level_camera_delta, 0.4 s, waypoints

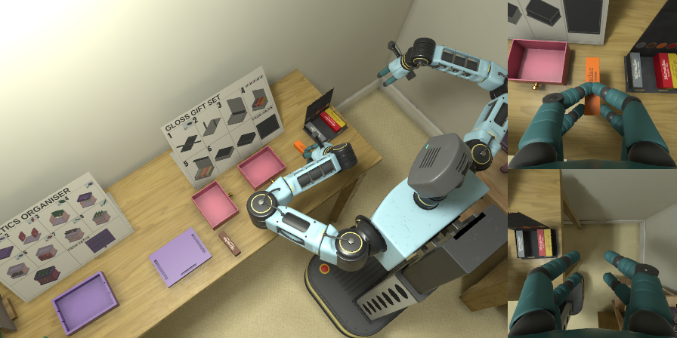R 462 1294 941, -20 94 28, 81 0 59, 32, tips 19 -24 131, 19 24 131, -19 24 131, -19 -25 131. L 181 1398 683, -36 82 44, 77 0 63, 0, tips 19 5 129, 19 -5 130, -19 -17 130, -19 17 130. Base. Camera 1515, -1 91 41, 100 2 0

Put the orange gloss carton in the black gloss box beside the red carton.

R500500500500500500501t500500500i500501500m500500500r500500500 L500500500t500481488i500530478m500532481r500467481 B500485500
